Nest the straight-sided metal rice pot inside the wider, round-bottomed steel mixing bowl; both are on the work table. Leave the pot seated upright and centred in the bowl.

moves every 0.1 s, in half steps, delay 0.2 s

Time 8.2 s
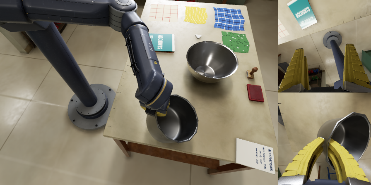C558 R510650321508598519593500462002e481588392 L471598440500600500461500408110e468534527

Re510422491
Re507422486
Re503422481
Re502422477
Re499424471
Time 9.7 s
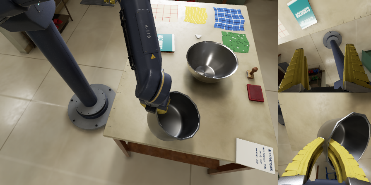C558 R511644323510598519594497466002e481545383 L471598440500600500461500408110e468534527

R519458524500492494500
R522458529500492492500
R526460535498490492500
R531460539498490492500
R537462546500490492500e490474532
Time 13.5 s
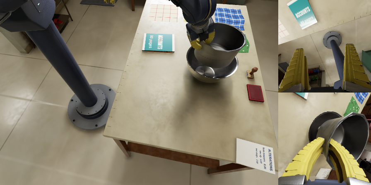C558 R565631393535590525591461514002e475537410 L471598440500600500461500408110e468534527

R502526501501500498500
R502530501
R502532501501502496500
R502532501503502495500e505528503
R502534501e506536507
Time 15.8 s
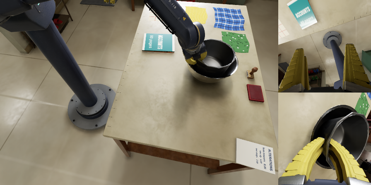C558 R566657394537589528590459512002e479559410 L471598440500600500461500408110e468534527

R498506499
R498506499
R498504501
R500502500
R500502500
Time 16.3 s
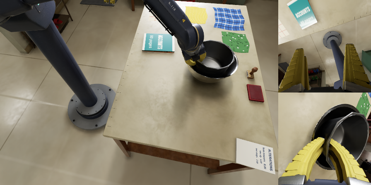C558 R566659394537589528590459512002e479560410 L471598440500600500461500408110e468534527

R500502500501500498500
hold
hold
R502500501500500500500
hold
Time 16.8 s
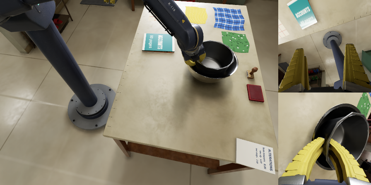C558 R566659393537589528590459512002e479560410 L471598440500600500461500408110e468534527

R500500500499498504500
R500502500500498506500
R502500499500498508500
R500500500498496509500
R500500500496496509500e501526498
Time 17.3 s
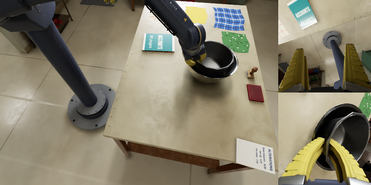C558 R566660394532591527592463513002e480562409 L471598440500600500461500408110e468534527

R500500500497498511500e501530498
R501500502499498511500
R498502501498498507500
R498500501499498504500
R500500500499498504500
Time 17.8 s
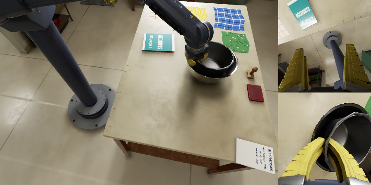C558 R566660393522594526595473516001e480567407 L471598440500600500461500408110e468534527

hold
hold
hold
R500500500500500500514
R500500500500500500507
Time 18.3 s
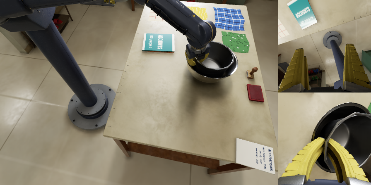C558 R566660393520595526596476517001e480568406 L471598440500600500461500408110e468534527

hold
hold
hold
hold
R500498500500500500507
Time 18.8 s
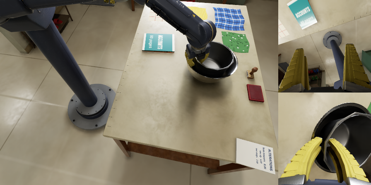C558 R566660393520595526596476517014e481569406 L471598441500600500461500408110e468534527

R500494500
R500490500500500500516
R498486501
R498486501500500500524
R500486500
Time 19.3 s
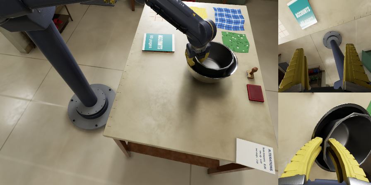C558 R566658393520595526596476517022e480567407 L471598440500600500461500408110e468534527

R499486498498500501513
R498482501
R496478501500500500511
R496474501
R498468499501500502514
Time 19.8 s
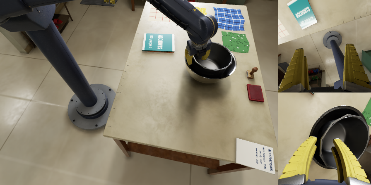C558 R565653393520595525596476517058e480564408 L471598441500600500461500408110e468534527

R498460499e498466501
R495454497500500500515e496458501
R493450496500500500500e495458503
R490452494499502502514e493464506
R487452489499504504500
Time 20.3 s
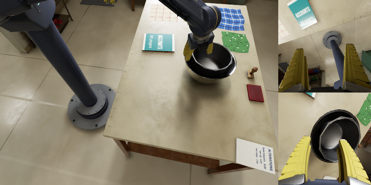C558 R564643393520595525596476517085e479554410 L471598440500600500461500408110e468534527

R483452484500506506515
R480454478498506509500
R476460471498508509507
R472462466498508509500e495480505
R469466461498510509500e496494509
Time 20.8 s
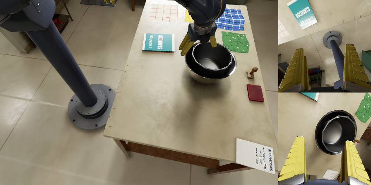C558 R559631388516596523598481511110e477545411 L471598441500600500461500408110e468534527

R465470455499510511500e497502511
R462474450499510511500
R461480446497510511500
R460484444497510511500
R460488444499510511500
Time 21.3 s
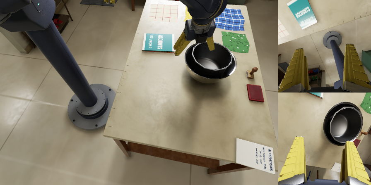C558 R550623376510597520599489502110e476543412 L471598440500600500461500408110e468534527

R461490446498510509500
R462492450498508509500
R467494455498506509500
R473498460498506507500
R480500470497506505500
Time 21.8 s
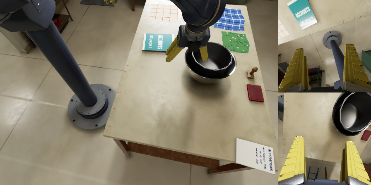C558 R540620362504598518600497494110e476539408 L471598441500600500461500408110e468534527

R485500481
R493500489
R497500495501500502500
hold
hold
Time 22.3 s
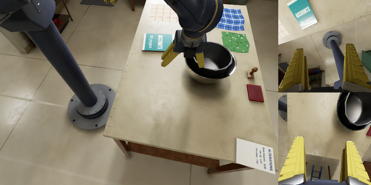C558 R536620357502598517600499492110e477539406 L471598440500600500461500408110e468534527

hold
hold
hold
hold
hold
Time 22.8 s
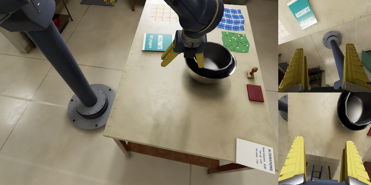C558 R536620357502598517600500492110e477539406 L471598440500600500461500408110e468534527

hold
hold
hold
hold
hold
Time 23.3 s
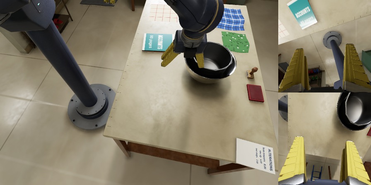C558 R536620357502598517600500492110e477539406 L471598440500600500461500408110e468534527

done
